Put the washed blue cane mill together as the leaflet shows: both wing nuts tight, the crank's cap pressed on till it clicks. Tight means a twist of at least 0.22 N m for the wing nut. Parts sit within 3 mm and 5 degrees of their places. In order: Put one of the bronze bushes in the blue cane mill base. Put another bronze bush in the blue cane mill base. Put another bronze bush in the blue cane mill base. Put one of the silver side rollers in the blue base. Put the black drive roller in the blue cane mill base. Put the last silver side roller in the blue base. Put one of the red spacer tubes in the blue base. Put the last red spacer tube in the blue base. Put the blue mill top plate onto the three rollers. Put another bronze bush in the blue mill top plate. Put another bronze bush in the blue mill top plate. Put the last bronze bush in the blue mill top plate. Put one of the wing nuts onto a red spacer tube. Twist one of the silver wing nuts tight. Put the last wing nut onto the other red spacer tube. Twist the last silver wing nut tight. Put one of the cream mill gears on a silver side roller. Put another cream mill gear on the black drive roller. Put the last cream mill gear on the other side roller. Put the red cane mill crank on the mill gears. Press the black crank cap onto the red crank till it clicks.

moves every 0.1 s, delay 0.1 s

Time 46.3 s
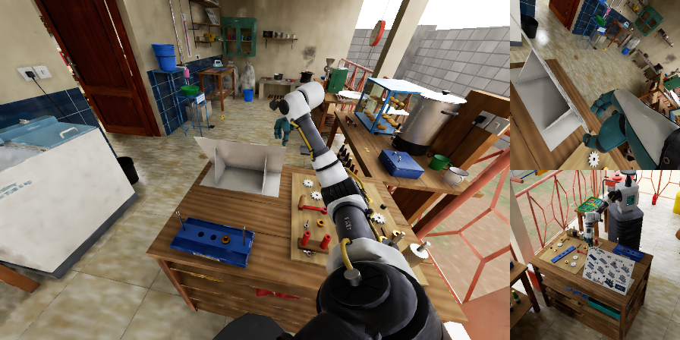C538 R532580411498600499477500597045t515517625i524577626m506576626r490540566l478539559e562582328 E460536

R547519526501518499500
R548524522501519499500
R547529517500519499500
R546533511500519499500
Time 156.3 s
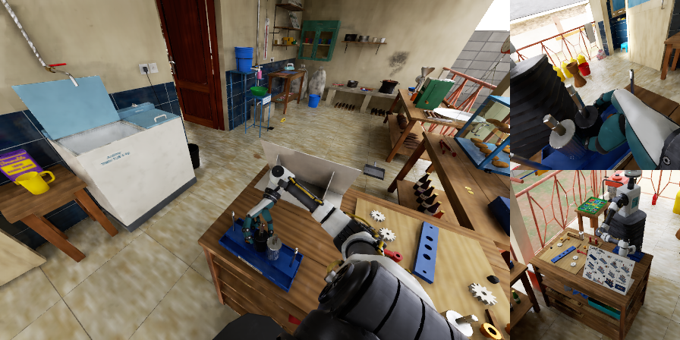C538 R508634330513561422401501484054t515512625i523580625m506579626r490543556l478542551e572603309 E460536

R499498500l500499502
R499494506r500500504l501497504
R500489513t500501500r500500502l501498503
R500485517r500500502l501499503
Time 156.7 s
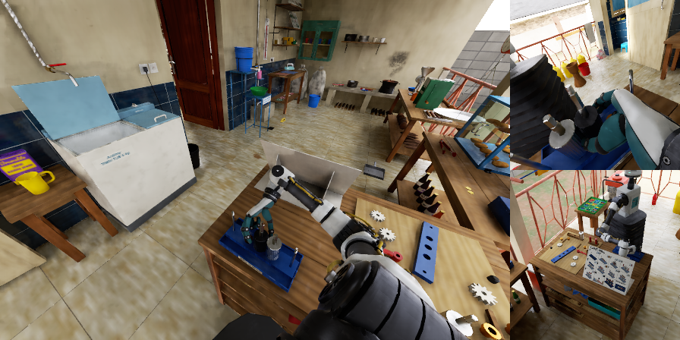C538 R508634331513561422401501484058t515510625i523582625m506583626r490541563l478539556e571603309 E460536

R500484517501500501500i501500500
R499486517502500501500r500500502
R500489518505501500500l500501501
R500494519509503500500
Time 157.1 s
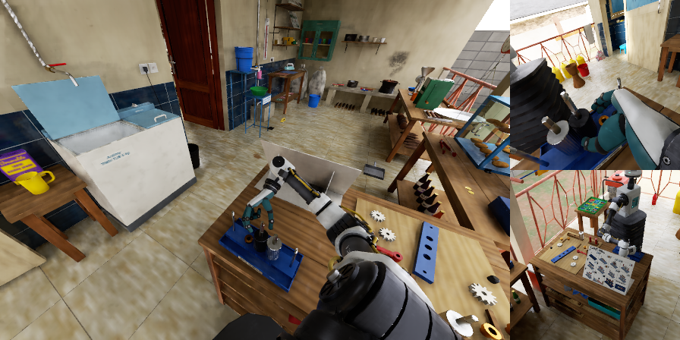C538 R508629338513562422401501484057t515511625i524582625m506583626r490541565l479538559e568602313 E460536

R501498519512505499500
R501500520515506500500
R501501521517506500500
R500501522518506500500
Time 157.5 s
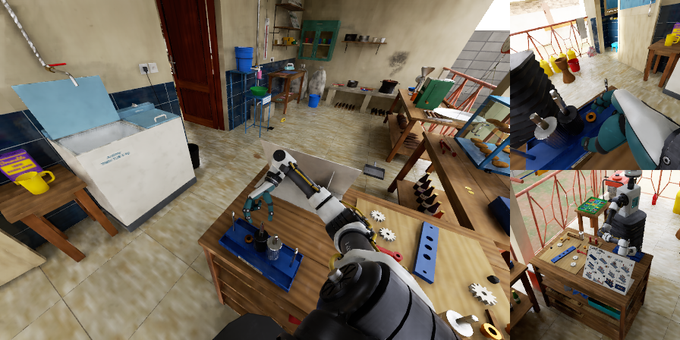C538 R508628346509572432401503490057t515511625i524582625m506583626r490541566l479539559e568599315 E460536

R500501523518507499500
R501501523519507500500
R502502522519507500500
R502502522519507500500
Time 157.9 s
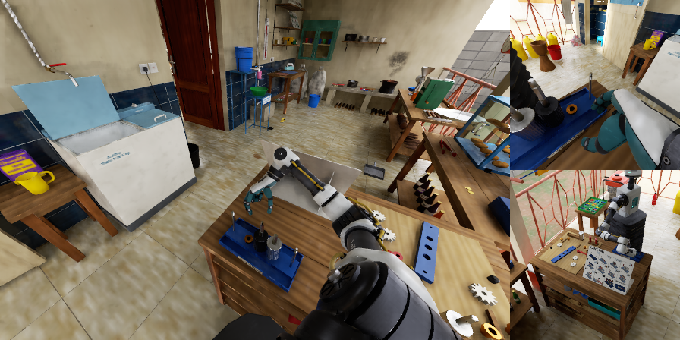C538 R509630357504587451400505500057t515511625i524582625m506583626r490541566l479539559e572595315 E460536

R501501522518507500500
R502501523518507500500
R502502522518507500500
R502502520517506499500
